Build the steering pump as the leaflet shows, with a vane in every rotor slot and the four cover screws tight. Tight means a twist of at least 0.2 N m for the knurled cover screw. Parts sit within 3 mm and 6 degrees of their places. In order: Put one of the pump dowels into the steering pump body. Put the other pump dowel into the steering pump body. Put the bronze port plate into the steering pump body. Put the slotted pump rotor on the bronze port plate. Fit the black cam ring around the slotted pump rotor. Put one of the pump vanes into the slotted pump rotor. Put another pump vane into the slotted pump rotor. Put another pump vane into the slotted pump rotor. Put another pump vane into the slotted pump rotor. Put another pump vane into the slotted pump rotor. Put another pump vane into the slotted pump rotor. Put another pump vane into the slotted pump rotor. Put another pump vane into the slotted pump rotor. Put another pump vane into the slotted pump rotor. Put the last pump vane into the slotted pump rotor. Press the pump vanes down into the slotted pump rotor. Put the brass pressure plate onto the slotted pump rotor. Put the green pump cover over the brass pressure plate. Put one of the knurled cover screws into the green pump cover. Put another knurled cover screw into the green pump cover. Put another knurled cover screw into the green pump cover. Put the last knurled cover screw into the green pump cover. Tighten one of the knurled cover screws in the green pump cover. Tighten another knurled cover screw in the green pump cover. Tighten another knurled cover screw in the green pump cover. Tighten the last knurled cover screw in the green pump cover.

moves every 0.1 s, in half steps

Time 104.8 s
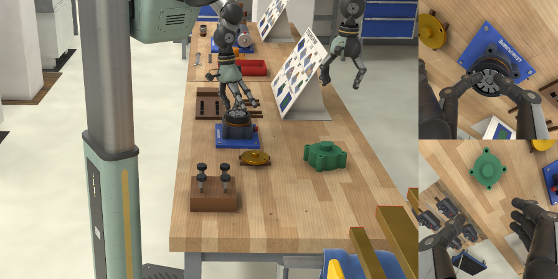C524 R605636672496600498410497543075t500453645i523545646m500545647r477545647e579536611 L521668703512598485441519578016t500517644i523401632m500484647r477400631e494580781

L492476542500510500500
L485496570500516500500i500498498r500499499
L481510590501522501500e433480560
L481518601501524501500i500499499r500498498e426480558
L482522602500524500500i500497497e422484551
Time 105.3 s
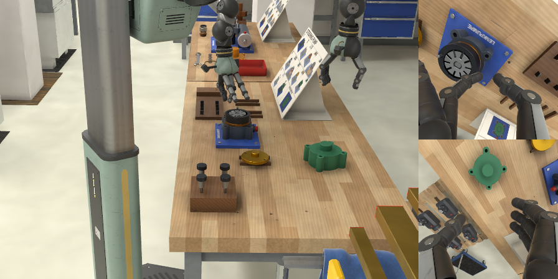C524 R605636673496600498410497543075t500453645i523545646m500545647r477545647e579536611 L517670725508598484455518588016t500517644i523400631m500484647r477399631e480574795

L482524602501524501500
L486522604503524500500i500497497
L485520603501524499500
L483520601500526500500
L481522601501526501500
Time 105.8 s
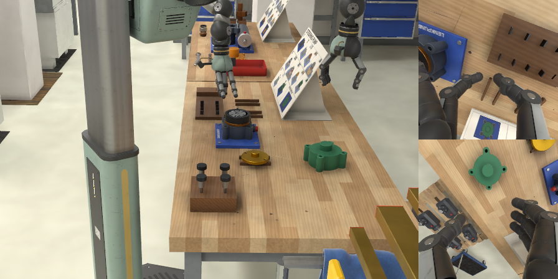C524 R605636672496600498410497543075t500453645i523545646m500545647r477545647e579536611 L513676754504599484477517596016t500517644i523399631m500484647r477399631e460571805

L482522600503524500500e464484514
L482524597503524500500e471486510
L484526593503524500500e478494506
L487532576503520500500e493502501
L489538550501512499500
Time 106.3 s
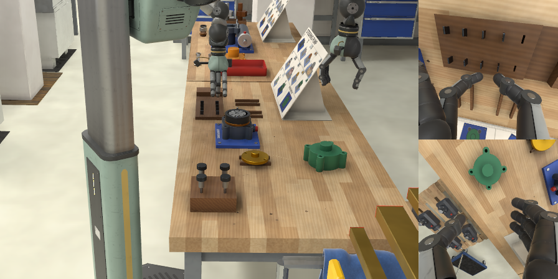C524 R604636673496600498410497543075t500453645i523545646m500545647r477545647e579536611 L510684778500599485497515599016t500517644i523399631m500484647r477399631e452569808

L493540525501506499500
L495542510
L499532501
L499514499
L499502499500500500500
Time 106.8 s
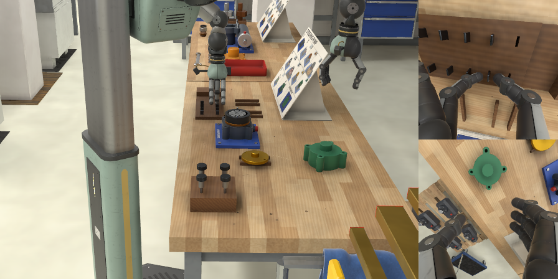C524 R605636673496600498410497543075t500453645i523545646m500545647r477545647e579536611 L509692780500599485499515599016t500517644i523400631m500484647r477399631e453573807

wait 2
Lt500498501i500498498m500503500r500498498
L500500497t500496501m500505500
Lm500505500
L499500499t500495500m500505500
Lt500495500m500505500
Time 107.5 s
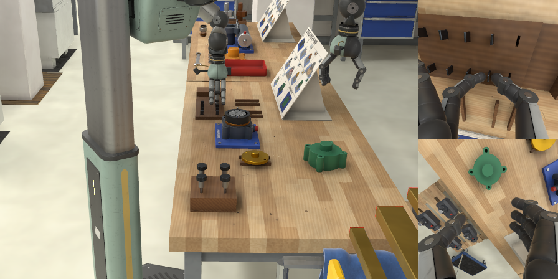C524 R605636672496600498410497543075t500453645i523545646m500545647r477545647e579536611 L509692780500599485499515599007t500514645i523400632m500489647r477400632e454573806

Lt500495500m500505500
Lt500495500m500505500
Lt500499500m500501500
Lt500488494i500499499m500519490r500499499
Lt500477486i500502501m500535476r500502502
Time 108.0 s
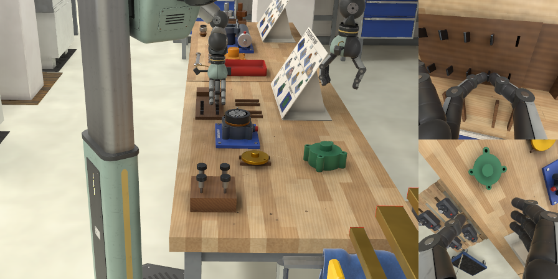C524 R604636672496600498410497543075t500453645i523545646m500545647r477545647e579536611 L509692780500599485499515599000t500509645i523401632m500493647r477400632e454573806

L499496499t500469479i500505504m500543464r500505504
L497476500t500471480i500506504r500507505
L499456496500496500500t500471481i500504503m500543465r500507505
L504452472500486500500i500502502r500507505
L509458444500474500500r500507504
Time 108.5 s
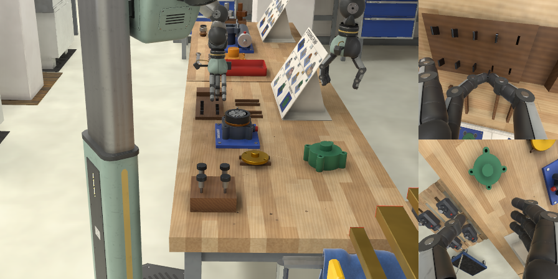C524 R604636673496600498410497543075t500453645i523545646m500545647r477545647e579536611 L509685778501599485495515599000t500507644i523411640m500494646r477409638e452570808

L514462417500464500500e519498497
L517466402500458500500i500501500r500504502e529504493
L518468395500454500500i500502501r500505503e540510488
L517470399500452500500i500504502r500506503e549514483
L521470398500452500500i500505503e561516478
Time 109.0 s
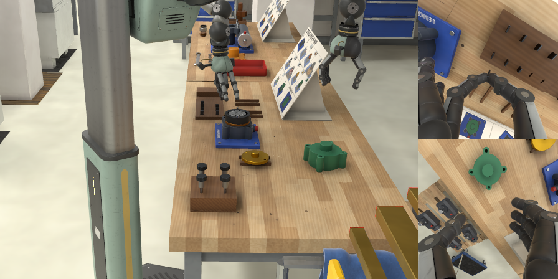C524 R605636672496600498410497543075t500453645i523545646m500545647r477545647e579536611 L514676752507599487456515589000t500507643i523413641m500494646r477418643e459572805

L521472398499454501500e570520470
L520472396499452501500i500504502r500503501e578518462
L518474398500452500500e585516453
L514472396500452500500e589514444
L513472397499454499500i500502501e597498431
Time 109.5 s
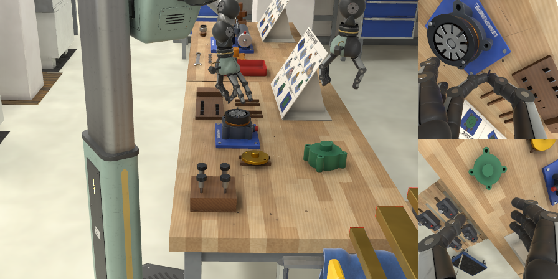C524 R605636672496600498410497543075t500453645i523545646m500545647r477545647e579536611 L520669724512599491422515561000t500507643i523418644m500494646r477423645e481576794

L514474399500454500500e610470419
L516478405500454500500e604466412
L513490424500462500500e572486424
L507504445500474500500e548494440
L503520473500486500500e529492463
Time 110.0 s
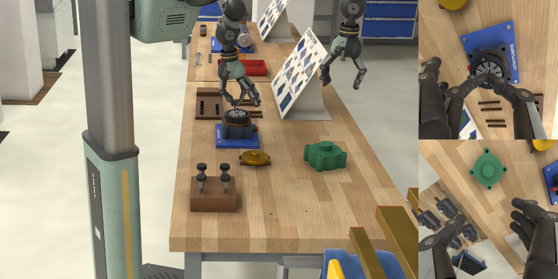C524 R605637672496600498410497543075t500453645i523545646m500545647r477545647e579536611 L524666701514599496406515530000t500507643i523420644m500494646r477423645e504571772

L497530494e509502486
L496520501e499508501
L496506501e497506503
L497498500499500499500e497500505
L497498500
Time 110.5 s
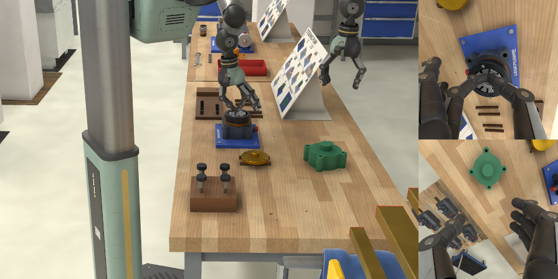C524 R605636672496600498410497543075t500453645i523545646m500545647r477545647e579536611 L524670701515599496405515527000t500507643i523420644m500494646r477423645e505572770

hold
hold
L499500501
L499502501500502497500
L499504501
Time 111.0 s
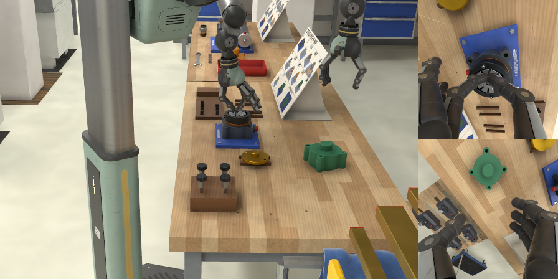C524 R605636672496600498410497543075t500453645i523545646m500545647r477545647e579536611 L524670701516599496405516528000t500507643i523420644m500494646r477423645e505572771

L499506501
L499508501
L499508501
hold
hold
hold
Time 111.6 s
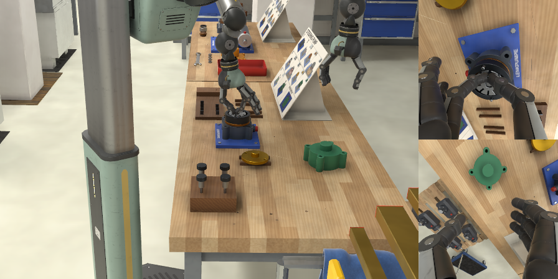C524 R605636672496600498410497543075t500453645i523545646m500545647r477545647e579536611 L524672701516599496405516528000t500507644i523420644m500494646r477423645e505573771

Lt500485492m500525485
Lt500500499m500501500
Lt500501500m500499500
hold
L497500500t500500499m500500499
Lt500501499
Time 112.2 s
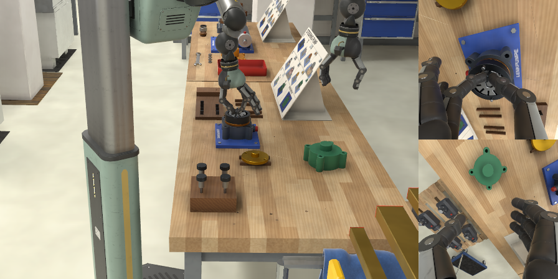C524 R605636672496600498410497543075t500453645i523545646m500545647r477545647e579536611 L524672701516599496405516528001t500509644i523420644m500491646r477423645e505573771

Lt500505500i500499499m500496499r500498499
Lt500509501i500488493m500493500r500488494
Li500486492m500493500r500486492
Lt500504501i500487491m500496501r500486492
L497488500i500490492r500487491
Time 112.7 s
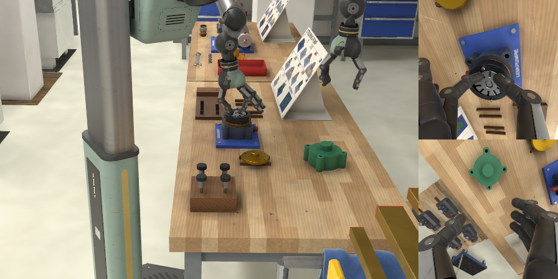C524 R605636672496600498410497543075t500453645i523545646m500545647r477545647e579536611 L524672701516599496405516528016t500517644i523406636m500484646r477408637e505573771

L497468503i500491493r500490492
L490464519500508500500r500492494
L479480546500520500500i500496497r500495496
L466500573500532500500e442480576
L460516590500542500500e422486587
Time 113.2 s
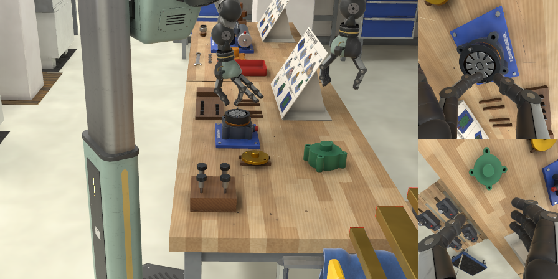C524 R605636672496600498410497543075t500453645i523545646m500545647r477545647e579536611 L520668712515599493412516545016t500517645i523397629m500484647r477398630e498568781

L459524598500546500500e409490584
L456526601499546501500
L456526601500548500500
L459526598500548500500
L461526600501546501500e413484544
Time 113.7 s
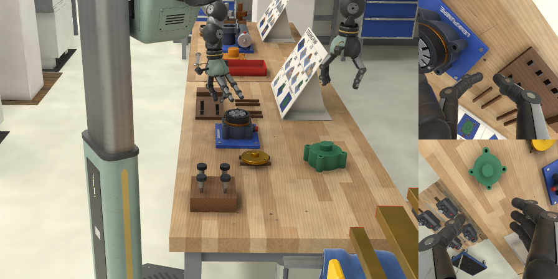C524 R604636672496600498410497543075t500453645i523545646m500545647r477545647e579536611 L509675740510599487440516579016t500517645i523397629m500484647r477398629e471565802

L459524601501546501500e412488536
L458524600500546500500e409502528
L455526600500548500500e418504520
L459524598501548499500e428506513
L464524597501546499500e444508507
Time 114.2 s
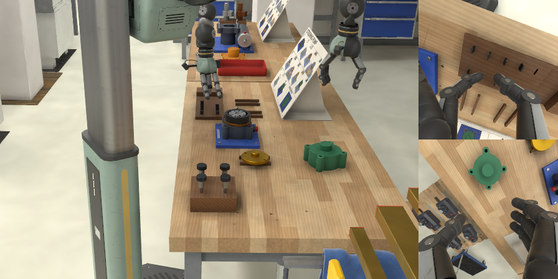C524 R604636673496600498410497543075t500453645i523545646m500545647r477545647e579536611 L498682768504599485480516597016t500517645i523397629m500484647r477398629e447564809

L467526583501540501500e460512504
L475524562501530501500e479512500
L484528536501518501500
L495538512501508499500
L499532499
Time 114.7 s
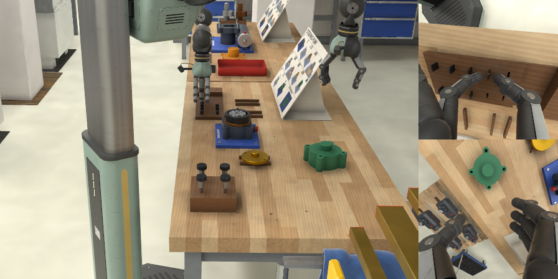C524 R605636673496600498410497543075t500453645i523545646m500545647r477545647e579536611 L494692780500599485499515599016t500517645i523397629m500484647r477398629e442568809

L499514496
hold
Lt500501500
L499500499
Lt500497500m500504500
L501500499t500496501m500505500
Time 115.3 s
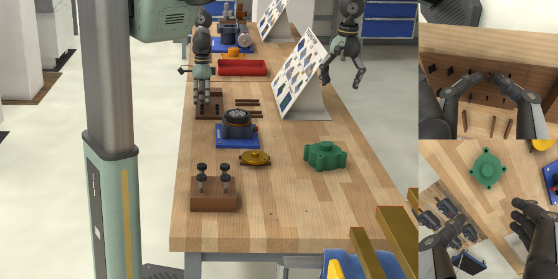C524 R604636672496600498410497543075t500453645i523545646m500545647r477545647e579536611 L494692780500599485499515599015t500517644i523397629m500485647r477398629e442569809

Lm500505500
Lt500496501m500506500
Lt500495500m500505500
Lt500495500m500506500
Lt500494500m500505500
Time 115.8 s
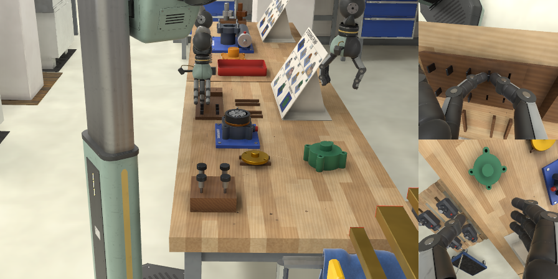C524 R604636673496600498410497543075t500453645i523545646m500545647r477545647e579536611 L494692780500599485499515599001t500511645i523397629m500492647r477398629e443569809

Lt500494498m500509496
Lt500483491i500503502m500527483r500504503
Lt500473482i500506505m500541468r500506505
Lt500470479i500506505m500544463r500506505
L499486499t500470480i500506505m500544463r500506505
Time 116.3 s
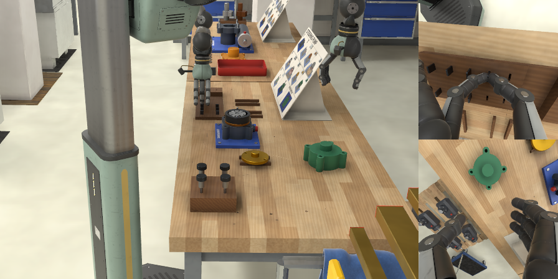C524 R604636673496600498410497543075t500453645i523545646m500545647r477545647e579536611 L494693780500599485499515599000t500507644i523402633m500494646r477403634e443569809

L500466500i500506505r500506505
L505454488500504500500i500507505r500507505
L515454465500514500500i500507505r500507504
L526462442500524500500
L534468427501532501500i500503502m500545463r500505503
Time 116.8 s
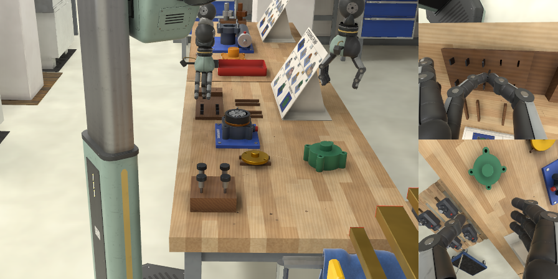C524 R604636673496600498410497543075t500453645i523545646m500545647r477545647e579536611 L497682773499599485509515598000t500507644i523411640m500494646r477413640e445566809

L535474420501534501500i500501500r500507504e580494487
L534474415500536500500e586490482
L531474418500536500500i500501501r500504502e582496477
L531476421499534501500i500505502r500502501e582500472
L532480422499534501500i500504502r500502501e584496468
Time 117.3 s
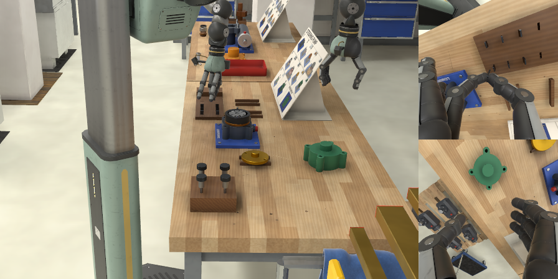C524 R605636672496600498410497543075t500453645i523545646m500545647r477545647e579536611 L507676751494599486541515590000t500507644i523413641m500494646r477419644e466564804

L534480427500536500500i500499499
L534480427500534500500
L534480424500534500500
L533478420500536500500
L531476421500536500500
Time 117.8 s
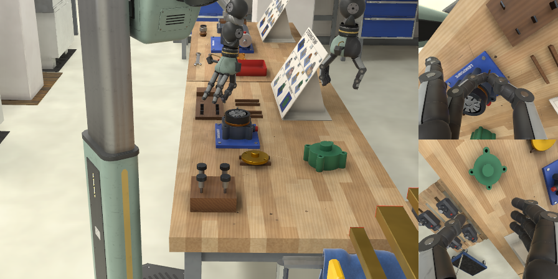C524 R605636672496600498410497543075t500453645i523545646m500545647r477545647e579536611 L516671730489599489568515571000t500507644i523416643m500494646r477420645e488563791

L531476421500534500500
L532476422500534500500e569486430
L532478422499534499500e565486426
L532480422499534499500e556490428
L525490432500530500500e548496430
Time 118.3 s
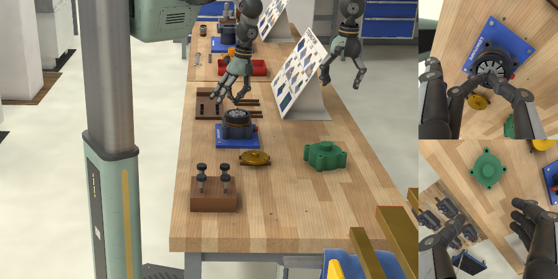C524 R605637672496600498410497543075t500453645i523545646m500545647r477545647e579536611 L525665708486599493588515545000t500507644i523416643m500494646r477420645e506560772

L518502451500522500500e533500446
L510516472499512499500
L502530490
L497526500
L496514501
